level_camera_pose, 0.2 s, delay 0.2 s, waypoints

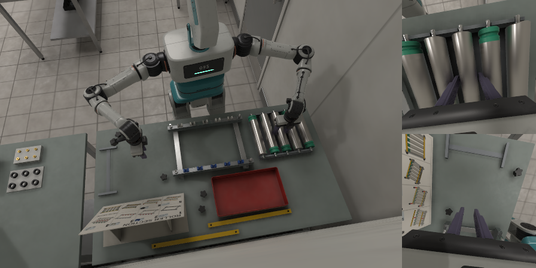R -295 1109 431, 0 100 1, -16 -1 99, 30. L 449 1240 611, 0 100 0, 99 0 15, 58. Base. Camera 2127, -1 90 43, 100 1 0
R426777358500600501484499599030 L612810403500600500599500515058 B500500500

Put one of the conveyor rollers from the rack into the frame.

R426777358500600500485500599030 L612810403500600500599500516018
